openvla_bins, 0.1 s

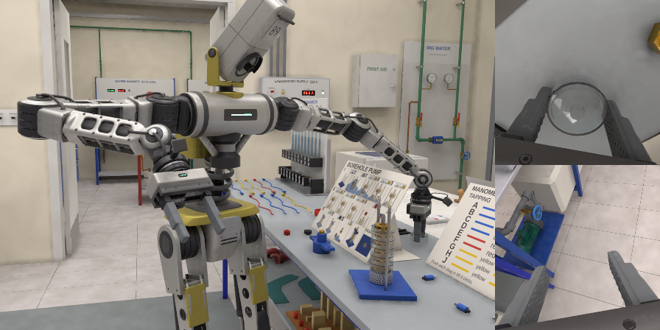R -82 116 779, 46 76 -46, -77 8 -63, 65. L 606 251 1549, 0 99 13, -57 11 -82, 57. Base. Camera 476, 1 -99 -13

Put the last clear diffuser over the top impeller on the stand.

128 128 128 128 128 128 151 128 117 122 128 127 128 108 128 128 128
